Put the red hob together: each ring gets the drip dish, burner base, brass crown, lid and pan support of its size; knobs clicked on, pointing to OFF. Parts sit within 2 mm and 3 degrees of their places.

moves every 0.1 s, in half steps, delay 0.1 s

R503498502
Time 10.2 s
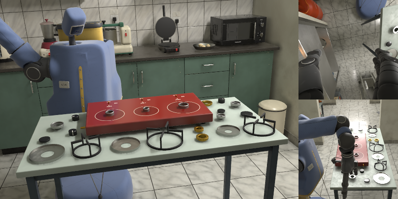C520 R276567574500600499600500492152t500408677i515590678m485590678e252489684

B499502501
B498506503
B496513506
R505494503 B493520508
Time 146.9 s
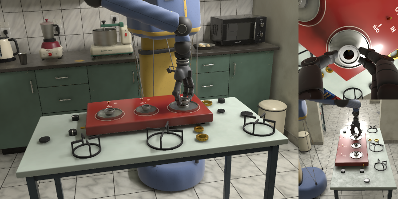C520 R537630607500600500558500581054t500461676i515538678m485538678e440500621

R501500503
hold
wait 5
R502498505
R503498506
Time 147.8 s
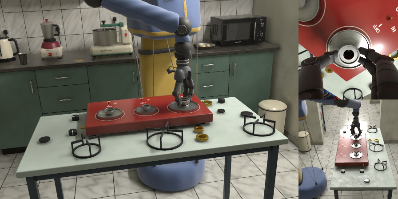C520 R537631607500600500558500581054t500461676i515538678m485538678e440500621

hold
hold
R501498503
R501500503
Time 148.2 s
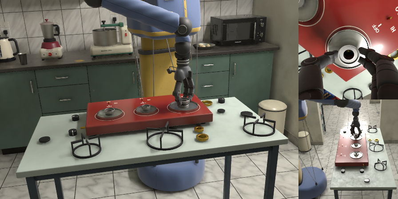C520 R538631608500600500558500581054t500461676i515538678m485538678e440501621

hold
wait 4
R503498504i500486497m500488498
R503500502
R503502502
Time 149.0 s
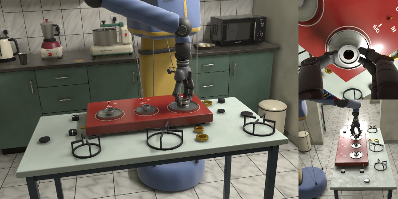C520 R538631608500600500558500581054t500461676i515538678m485537678e440501621

R501502503
R501502503
R501502503
R501502503
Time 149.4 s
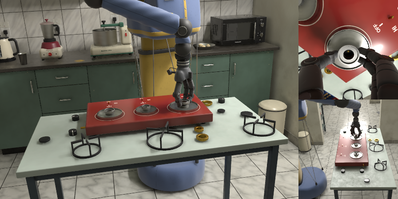C520 R538632608500600500558500581054t500461676i515538678m485537678e441501621

R501502503
R501504503
R501504503
R501502503
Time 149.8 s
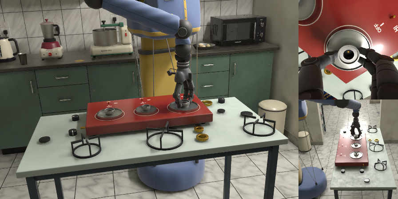C520 R538634608500600500558500581054t500461676i515538678m485537678e441502621

R501502503
hold
R501496503
hold
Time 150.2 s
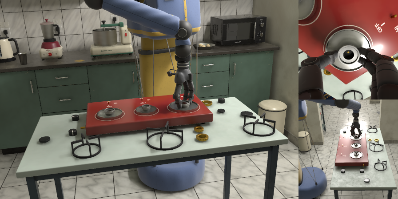C520 R538634608500600500558500581053t500461676i515537678m485537678e441503621

hold
hold
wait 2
Rt500514497i500488497m500490498
Rt500506499i500495499m500495499
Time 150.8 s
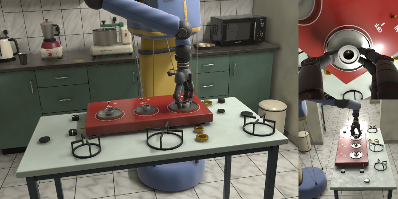C520 R538634608500600500558500581053t500461676i515537678m485537678e441503621

Rt500499500i500501500m500501500
Rt500498500i500502500m500502500
Rt500497500i500503500m500503500
Rt500497500i500504500m500504500
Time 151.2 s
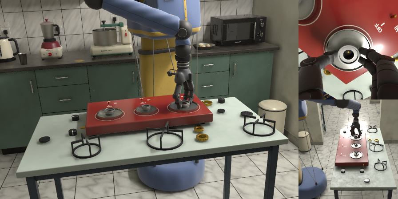C520 R538634608500600500558500581058t500459677i515540678m485539678e441503621

Rt500491500i500509500m500509500
Rt500489500i500511500m500511500
Rt500492500i500508500
hold
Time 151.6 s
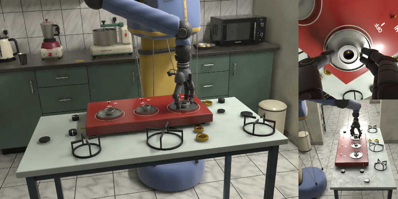C520 R538634608500600500558500581077t500449677i515549678m485549678e441503621

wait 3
R503496504
R503492504
R501482503
R499472502
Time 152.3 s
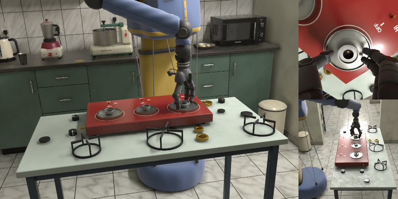C520 R538633608500600500558500581081t500447677i515551678m485551678e441502621

R499464502
R501458503
R501466503
hold
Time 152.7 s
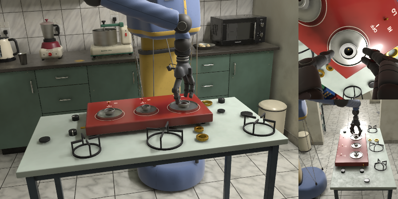C520 R538626608501600500558500581081t500447677i515551678m485551678e439499622

R501496503
hold
Rt500499500i500502500m500501500
R503490506
